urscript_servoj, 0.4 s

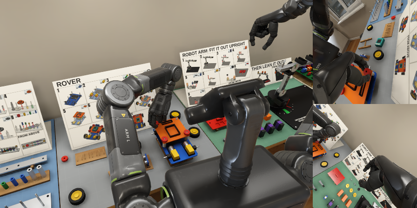R joints 140 56 -75 76 103 -105 4, 461 -351 409, 0 0 -100, 91 42 0, 17, tips 15 24 124, 15 69 126, 6 44 74, -10 40 66, -21 40 59. L joints 121 2 -113 67 129 -115 -164, 474 50 103, 0 0 -100, 73 -68 0, 17, tips 14 -29 124, 23 -62 125, 6 -60 125, -10 -43 56, -22 -42 51. Torso joints 181. Base. Camera -156 249 758, 73 -23 -64, -30 -95 0
servoj([2.4501, 0.9837, -1.3149, 1.3317, 1.7982, -1.8273, 0.0734]) # right
rq_move(209) # right
set_thumb([0.015, 0.024, 0.124]) # right
set_index([0.015, 0.069, 0.126]) # right
set_middle([0.006, 0.044, 0.074]) # right
set_ring([-0.010, 0.040, 0.066]) # right
set_little([-0.021, 0.040, 0.059]) # right
servoj([2.1101, 0.0330, -1.9693, 1.1726, 2.2470, -2.0103, -2.8552]) # left
rq_move(209) # left
set_thumb([0.014, -0.029, 0.124]) # left
set_index([0.023, -0.062, 0.125]) # left
set_middle([0.006, -0.060, 0.125]) # left
set_ring([-0.010, -0.043, 0.056]) # left
set_little([-0.022, -0.042, 0.051]) # left
set_torso([0.181])
set_base([0.000, 0.000, 0.0000])

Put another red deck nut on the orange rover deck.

rq_move(207) # right
set_thumb([0.016, 0.024, 0.125]) # right
set_index([0.015, 0.068, 0.125]) # right
set_little([-0.021, 0.039, 0.060]) # right
servoj([2.1076, 0.0332, -1.9701, 1.1775, 2.2460, -2.0073, -2.8532]) # left
rq_move(198) # left
set_thumb([0.014, -0.026, 0.125]) # left
set_index([0.023, -0.065, 0.126]) # left
set_middle([0.006, -0.063, 0.125]) # left
set_little([-0.021, -0.041, 0.051]) # left
set_base([0.000, 0.000, 0.0004])
